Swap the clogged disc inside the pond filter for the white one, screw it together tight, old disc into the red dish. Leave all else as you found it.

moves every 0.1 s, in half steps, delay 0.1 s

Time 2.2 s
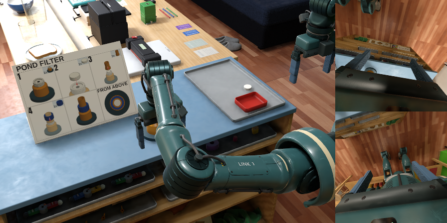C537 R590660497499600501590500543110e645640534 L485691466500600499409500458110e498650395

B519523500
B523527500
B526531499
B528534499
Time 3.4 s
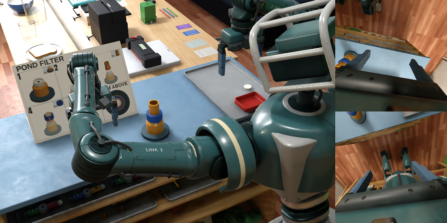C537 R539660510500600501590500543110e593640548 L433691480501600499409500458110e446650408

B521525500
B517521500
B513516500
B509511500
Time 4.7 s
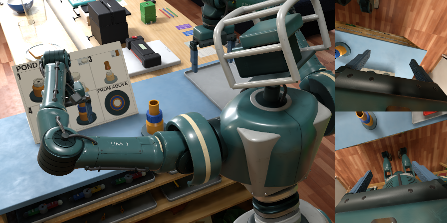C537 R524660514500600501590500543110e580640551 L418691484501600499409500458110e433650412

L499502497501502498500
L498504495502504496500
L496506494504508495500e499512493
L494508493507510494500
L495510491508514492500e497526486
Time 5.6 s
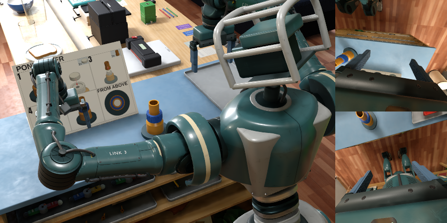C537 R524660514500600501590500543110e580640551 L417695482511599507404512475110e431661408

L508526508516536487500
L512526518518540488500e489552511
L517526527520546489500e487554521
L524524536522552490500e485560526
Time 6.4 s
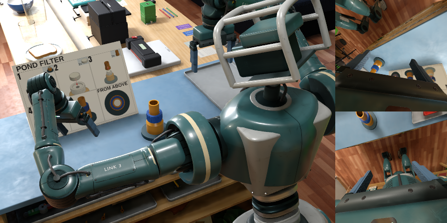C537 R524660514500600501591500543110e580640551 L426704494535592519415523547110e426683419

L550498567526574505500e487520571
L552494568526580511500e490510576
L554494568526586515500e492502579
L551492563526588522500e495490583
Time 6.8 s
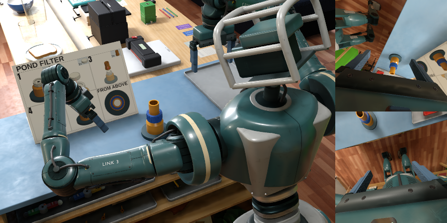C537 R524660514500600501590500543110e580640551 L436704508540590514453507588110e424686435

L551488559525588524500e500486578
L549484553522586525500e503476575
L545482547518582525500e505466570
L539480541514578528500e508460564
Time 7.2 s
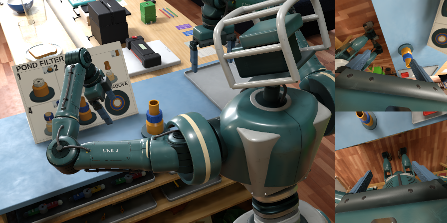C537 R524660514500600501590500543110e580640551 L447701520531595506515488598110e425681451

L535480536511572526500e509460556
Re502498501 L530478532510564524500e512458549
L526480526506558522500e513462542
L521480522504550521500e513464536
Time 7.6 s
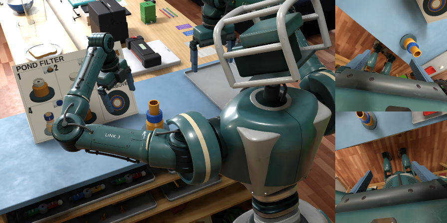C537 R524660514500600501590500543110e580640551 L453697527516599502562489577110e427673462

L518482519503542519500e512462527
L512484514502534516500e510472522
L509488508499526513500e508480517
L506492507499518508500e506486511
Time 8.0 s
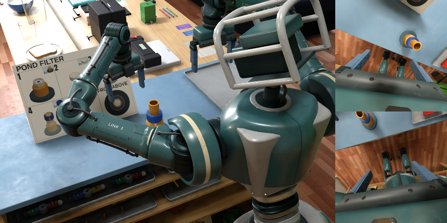C537 R524660514500600501590500543110e580639551 L457693531503600500583497556110e429666467

L505496504500510504500e504492506
hold
hold
hold
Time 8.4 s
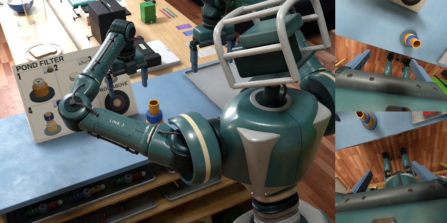C537 R524660514500600501590500543110e580640551 L458693531500600500587500550110e430665468

L501502503
L508510512e504492506
L520520526e509482515
L538534544e519474532
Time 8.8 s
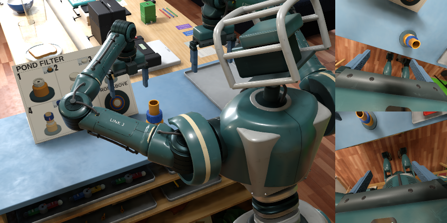C537 R524660514500600501590500543110e580640551 L459695534500600500586500550110e431664469

L550546560e528488553
L557552570e535506567
L557556570e538516568
L551564563500504500500
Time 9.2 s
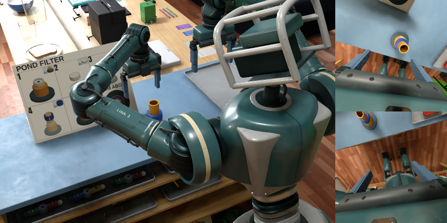C537 R524660514500600501591500543110e580640551 L471705547500600499586500550110e438663482

L542572550500510500500
L524564530503512499500
L510548513503510499500
L501526503
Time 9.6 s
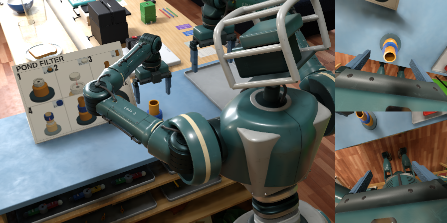C537 R524660514500600501590500543110e580640551 L476718554500600500590500544110e442669488

hold
hold
L500498500500502500500
hold
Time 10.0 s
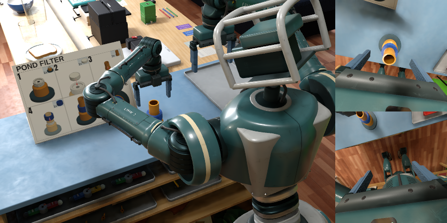C537 R524660514500600501590500543110e580640551 L476719554500600500590500543110e442670488

hold
hold
L500512496500508500460
L499524491498520499460
L500536489498528499463
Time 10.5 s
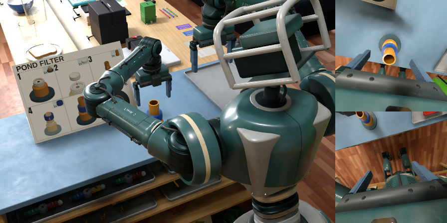C537 R524660514500600501590500543110e580640551 L477720554500600500592500539101e441671488

L500544489498530499500
L499552493500532500500
L499556497500532500500e498520499
L500550500500528500500
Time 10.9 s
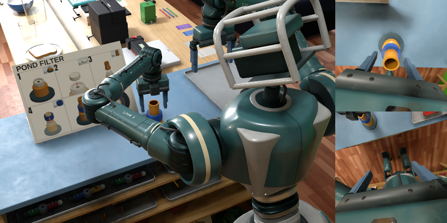C537 R524660514500600501590500543110e580640551 L476730552501600499598499518068e440676487

L500540500500522500500
L500522500500512500500
hold
hold
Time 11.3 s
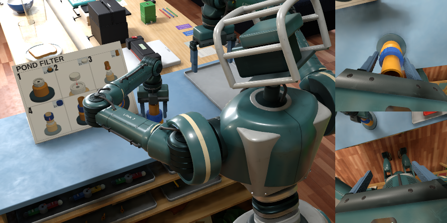C537 R524660514500600501590500543110e580640551 L477737552501600498600499505068e440678487

L500500500500500500476
hold
hold
hold
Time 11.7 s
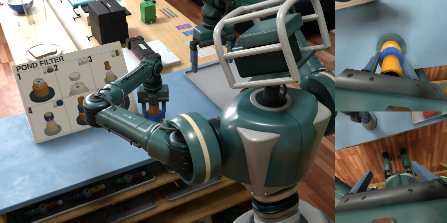C537 R524660514500600501590500543110e580640551 L477737552501600499600499505057e440678487

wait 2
L500506500
L500510500500496500500
L500512500500482500500
L500514500500462500500
L498512499500430500500
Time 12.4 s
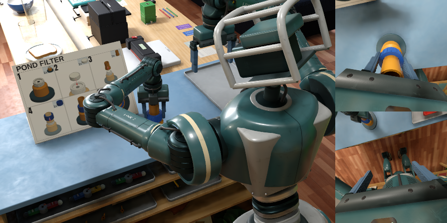C537 R524660514500600501590500543110e580640551 L477737552501600499599499512057e440679487

L498512499499402502500e500500500
L500512500499388502500
L500512500499386502500
L500510500499386502500
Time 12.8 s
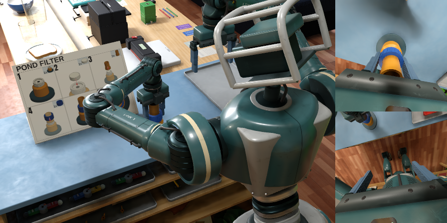C537 R524660514500600501590500543110e580640551 L477737552501600499570500572057e440679487

L500510500499388502500e500500500
L500510500499388502500e500498500
L500510500497386501500e503504503
L500510500497386501500e503506503
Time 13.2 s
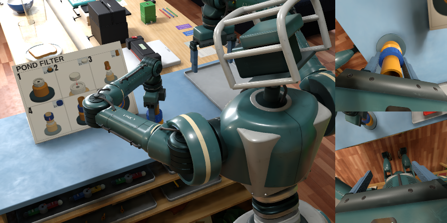C537 R524660514500600501591500543110e580640551 L477737552501600499497501600057e440679487

L500508500497386501500e503504503
L500508500497388501500e503504503
L500508500497388501500e504502506
L500508500497386501500e503502503
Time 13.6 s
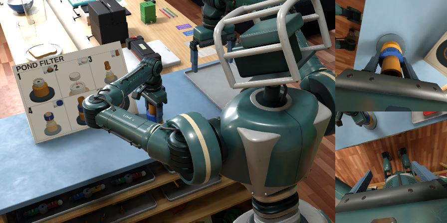C537 R524660514500600501590500543110e580640551 L477737552501600500426501567057e440679487

L500508500497386501500e503504503
L499506502498386499500e503504503
L499506502498388499500
L499506502498388499500e500500500
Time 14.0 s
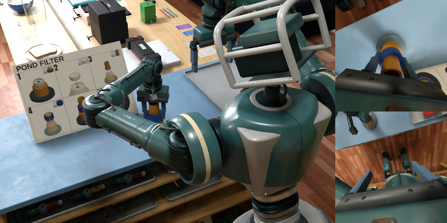C537 R524660514500600501590500543110e580639552 L477737552501600499400500493057e440679487

L499506502500386500500
L499506502500386500500
L499504502500386500500
L499504502500386500500e500498500
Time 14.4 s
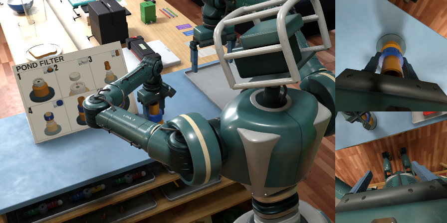C537 R524660514500600501591500543110e580640551 L477736552501600499436500423057e440679487

L499504502500386500500
L497504501500386500500
L497504501500388500500
L497502501499388502500e500498500
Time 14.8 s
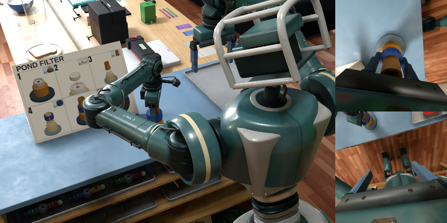C537 R524660514500600501590500543110e580640551 L477736552501600499511499401057e440680487

L498502499499394502500
L498502499500430500500
hold
hold
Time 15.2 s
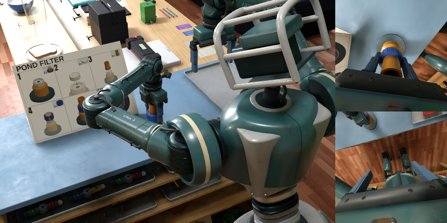C537 R524660514500600501591500543110e580640551 L477736552501600499565499424057e440679487

L498502499498498499500
hold
hold
L498502499500500500514
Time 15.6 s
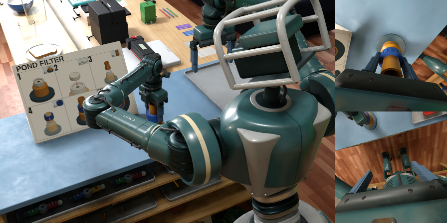C537 R524660514500600501590500543110e580640551 L477736552501600499566499425057e440679487

L498502499500500500509
L500502500
hold
L502500501498508499500
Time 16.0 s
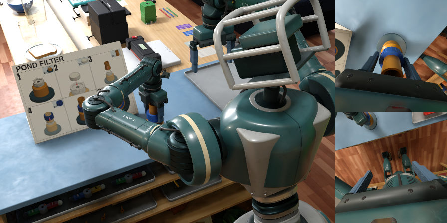C537 R524660514500600501590500543110e580640551 L476737552501600499566499425066e440680487

L500500500498546499500
L500500500500590500500
L500500500500612500500e500494500
L500500500500616500500
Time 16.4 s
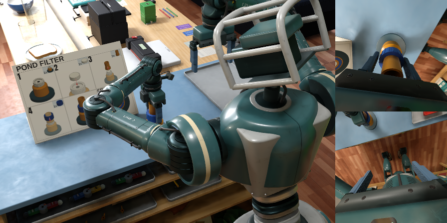C537 R524660514500600501590500543110e580640551 L477737552501600499529498404066e440680487

L500500500501616498500
L500500500501616498500
L500500500500616500500e500494500
L500500500500616500500
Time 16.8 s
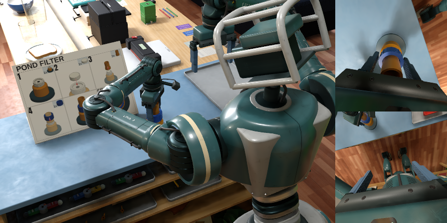C537 R524660514500600501590500543110e580640551 L476737552501600499448500414066e440679487

L500500500500616500500
L500500500500616500500
L500500500500616500500e501494503
L500500500498616499500
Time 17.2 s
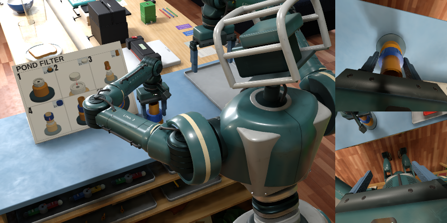C537 R524660514500600501590500543110e580640551 L477736552500600499402500481066e440679487

L500498500498616499500
L500498500501616498500
L500500500501616498500
L500502500500616500500e500496500
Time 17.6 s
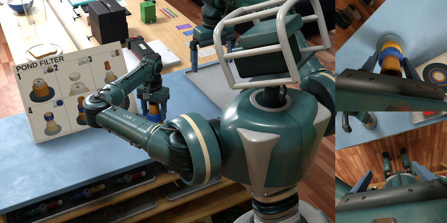C537 R524660514500600501590500543110e580640551 L477736552501600499420501560066e440679487

L500500500500616500500
L500498500500608500500
L500500500500568500500
L500502500500526500500
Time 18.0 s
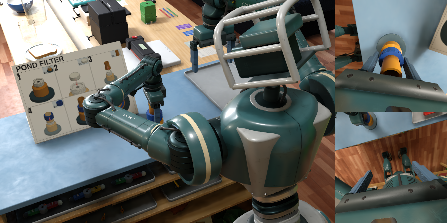C537 R524660514500600501590500543110e580640551 L477736552501600499486501599066e440679487

hold
L500500500500500500478
hold
hold
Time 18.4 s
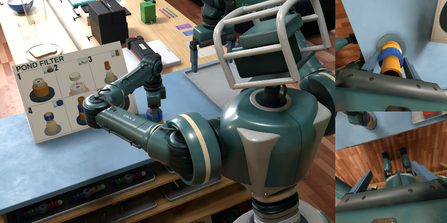C537 R524660514500600501590500543110e580640551 L477736552501600499491502600059e440679487

hold
L500500500500492500500
L500500500500454500500e501494503
L500498500500412500500
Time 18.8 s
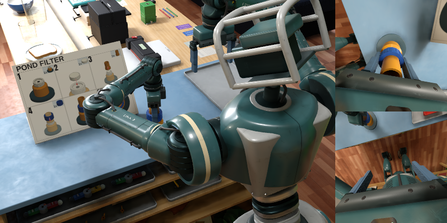C537 R524660514500600501590500543110e580640551 L477736552501600499485502599058e440679487

L500500500500388500500
L499500502499384502500
L499500502499384502500e500494500
L499500502499384502500
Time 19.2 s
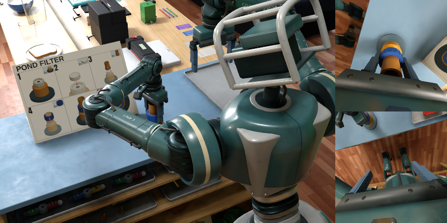C537 R524660514500600501590500543110e580640551 L477736552501600498420502560058e440679487

L499500502499384502500
L499500502501384503500
L499500502501384503500
L499500502499384502500e499496497
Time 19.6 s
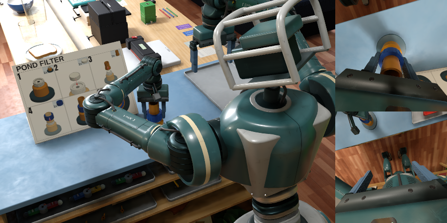C537 R524660514500600501590500543110e580640551 L477736552501600499402501481058e440679487

L499500502499384502500
L499500502499384502500
L497500501498382504500
L497500501498384504500e504496506
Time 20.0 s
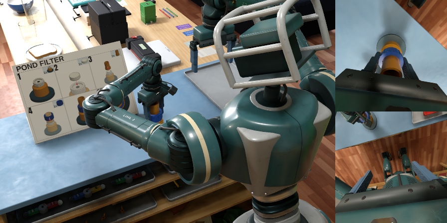C537 R524660514500600501590500543110e580640551 L477736552502600499449500414058e440680487

L497500501499384502500
L498500499497384501500
L498500499497382501500e504498506
L498500499497390501500
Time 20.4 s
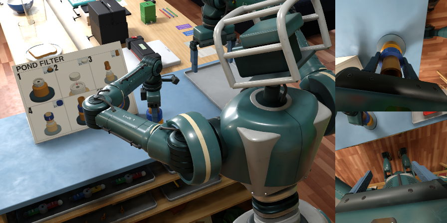C537 R524660514500600501590500543110e580639551 L477736552501600500529499404058e440679487

L498500499497430501500
hold
L500500500498496499500
hold
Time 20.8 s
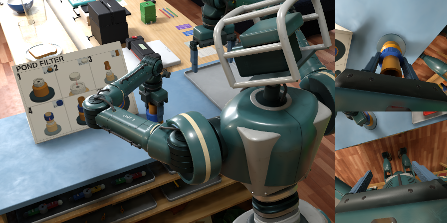C537 R524660514500600501590500543110e580639552 L477736552500600500565499424058e440679487

L498502499498500499514
L498502499498500499509
L500500500
hold
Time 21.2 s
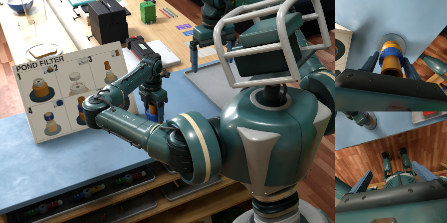C537 R524660514500600501590500543110e580639552 L476736552501600499566499425067e440679487

L502500501500508500500
L500500500500542500500
L500500500500580500500
L500500500500602500500e501494503
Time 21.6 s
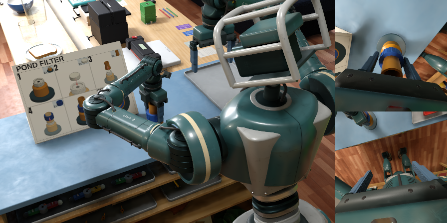C537 R524660514500600501590500543110e580639552 L477736552501600499550499413067e440680487

L500500500500606500500
L500498500500606500500
L500500500498606499500
L500500500498606499500e500494500
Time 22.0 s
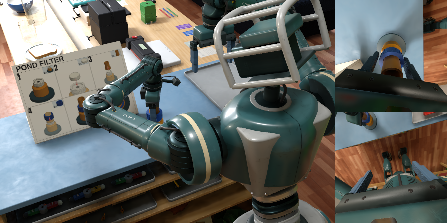C537 R524660514500600501590500543110e580640551 L477736552500600499476499403067e440679487

L500500500501606498500
L500498500501604498500
L500500500500604500500
L500500500500606500500
